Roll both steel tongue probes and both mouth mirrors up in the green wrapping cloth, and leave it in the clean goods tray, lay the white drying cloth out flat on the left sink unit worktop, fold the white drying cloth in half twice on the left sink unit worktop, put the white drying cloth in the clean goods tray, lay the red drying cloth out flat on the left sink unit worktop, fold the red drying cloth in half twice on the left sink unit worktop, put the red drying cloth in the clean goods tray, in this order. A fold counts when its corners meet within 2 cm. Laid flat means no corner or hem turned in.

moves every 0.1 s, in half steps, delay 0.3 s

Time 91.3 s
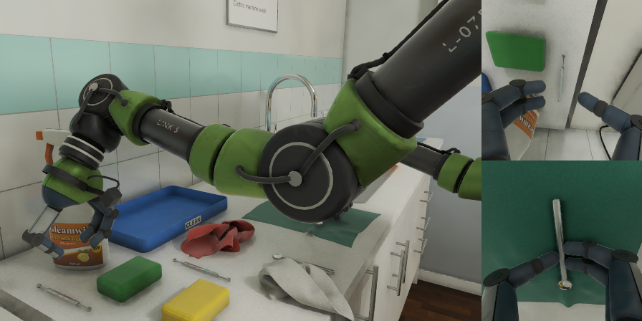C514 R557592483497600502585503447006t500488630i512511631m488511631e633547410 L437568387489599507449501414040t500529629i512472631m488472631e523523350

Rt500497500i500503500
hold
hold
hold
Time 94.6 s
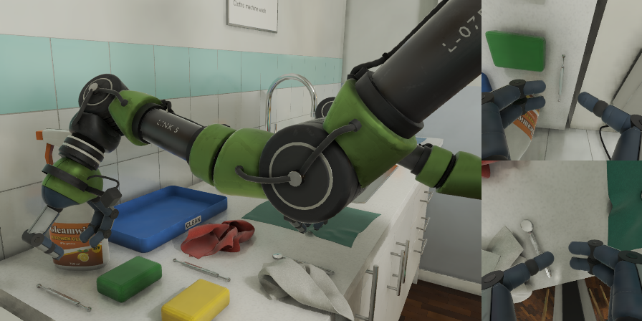C514 R535581432500600500566500575018t500482630i512517631m488517631e624546412 L437568387489599507449501414040t500529629i512472631m488472631e523523350

R495538481
R499524492499498502500
hold
hold
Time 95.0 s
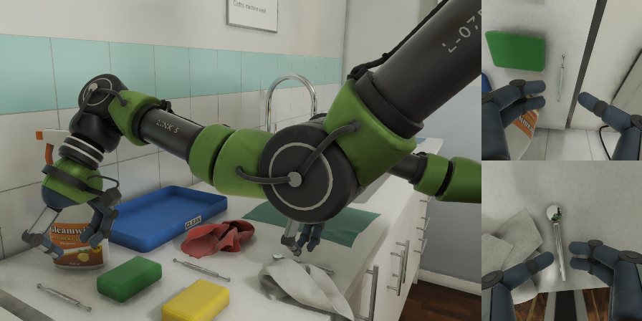C514 R532588424499600498558502582018t500482630i512517631m488517631e624546411 L437568387489599507449501414040t500529629i512472631m488472631e523524350

hold
hold
R504504498497498500500
R507510498
R507514498
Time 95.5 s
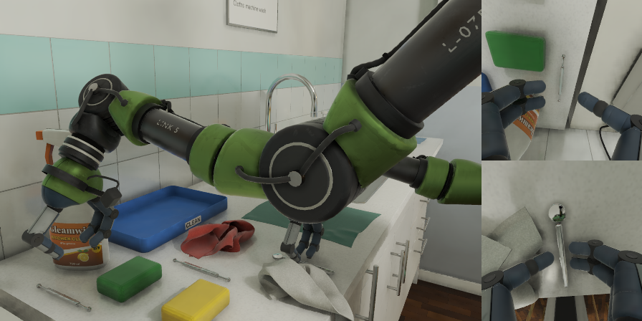C514 R531590423498600498557503582018t500482630i512517631m488517631e624546411 L437568387489599507449501414040t500529629i512472631m488472631e523523350

R505512497
R504508498
hold
hold
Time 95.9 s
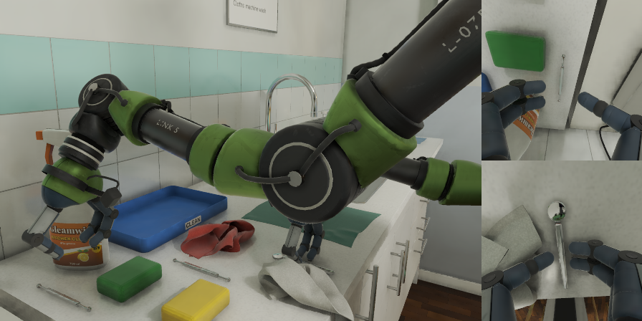C514 R532592423498600497557504582018t500482630i512517631m488517631e624546411 L437568387489599507449501414040t500529629i512472631m488472631e523523350

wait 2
R500506500502498501500
R500510500
R500512500
R503510500
